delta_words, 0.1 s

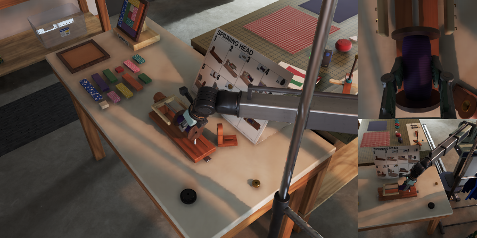R -31 916 913, -30 86 42, 82 0 58, 40. Camera 1011, -5 70 72, 100 7 0

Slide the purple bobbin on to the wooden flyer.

R left 2 up 1 away 3 close 9
